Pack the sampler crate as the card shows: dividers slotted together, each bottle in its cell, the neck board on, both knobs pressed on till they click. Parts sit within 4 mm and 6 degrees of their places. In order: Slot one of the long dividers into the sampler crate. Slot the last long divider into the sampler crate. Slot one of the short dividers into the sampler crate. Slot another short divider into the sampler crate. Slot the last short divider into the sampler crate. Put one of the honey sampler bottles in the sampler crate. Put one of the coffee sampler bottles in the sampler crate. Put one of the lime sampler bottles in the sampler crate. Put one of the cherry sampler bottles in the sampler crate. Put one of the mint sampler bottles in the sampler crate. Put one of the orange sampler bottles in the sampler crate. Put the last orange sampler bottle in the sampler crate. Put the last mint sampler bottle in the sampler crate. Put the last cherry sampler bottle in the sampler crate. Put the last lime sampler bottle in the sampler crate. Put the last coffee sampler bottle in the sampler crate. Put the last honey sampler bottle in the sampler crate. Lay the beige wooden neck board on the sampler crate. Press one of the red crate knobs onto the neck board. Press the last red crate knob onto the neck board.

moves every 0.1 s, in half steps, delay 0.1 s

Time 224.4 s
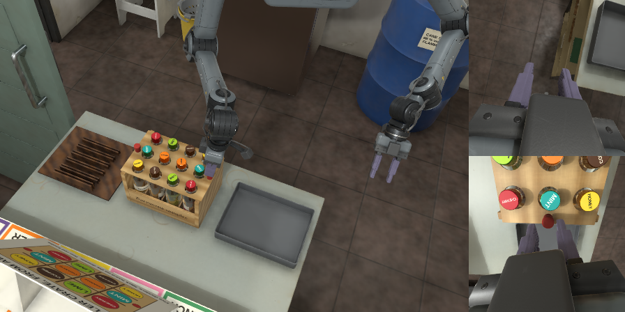C552 R500760441486599502517500599030e489720527 L628764439482582445405501532039e688694539

R503454474e504498461
R502474482e503498474
R499492494e503500490
hold
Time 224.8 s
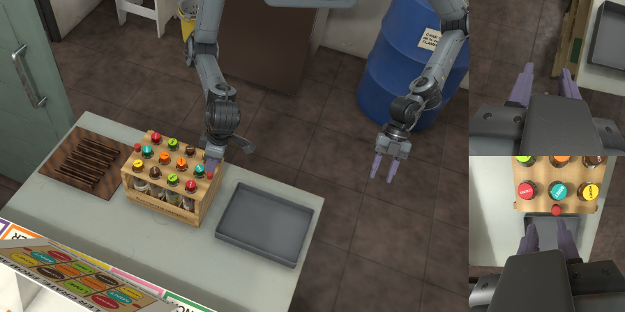C552 R500751437486599502517500599030e490720522 L628764439482581445405501532039e688694539

hold
hold
hold
R469500513500494502530
R437500529500488504500
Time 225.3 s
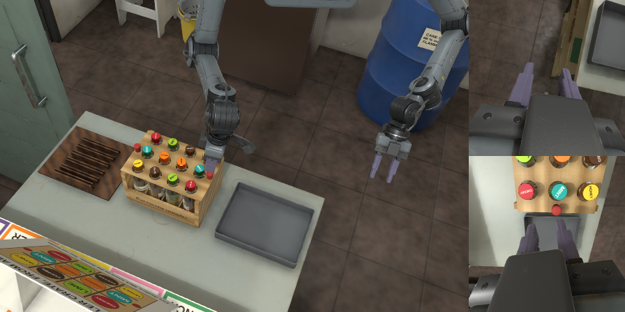C552 R500751437486599503517500599030e490720522 L628764439482582445405501532039e688694539

R415498539500482504500
R408498541498480504500
R404500544498480504500
R400500546500480504500
